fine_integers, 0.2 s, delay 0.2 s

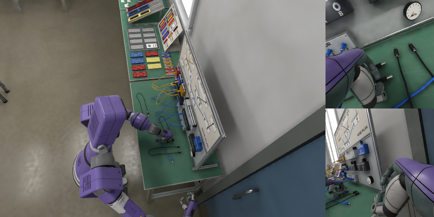R 475 -264 120, -10 86 -50, 80 37 47, 12, tips 18 28 106, 18 66 108, 6 43 74, -10 40 66. L 460 165 0, 7 -20 -98, -99 -14 -4, 1, tips 18 -34 106, 19 -57 107, 7 -44 67, -10 -42 59. Base. Camera 167 -446 1576, 17 50 -85, 98 -19 8
47495,-26423,11962,-9971,-21171,-11440,1180,1760,2797,10615,1769,6624,10781,648,4330,7380,-997,3992,6612,45976,16536,-45,22823,-19856,2846,97,1780,-3433,10570,1899,-5656,10742,677,-4404,6679,-979,-4169,5912,0,0,0

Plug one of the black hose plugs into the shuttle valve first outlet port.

47503,-26437,11958,-9974,-21176,-11440,1196,1756,2794,10607,1770,6625,10777,648,4322,7318,-998,3982,6555,46048,16583,1605,22823,-19863,2858,0,1779,-3932,10391,1976,-5051,10540,680,-4376,6763,-980,-4147,6049,-2,-1,0
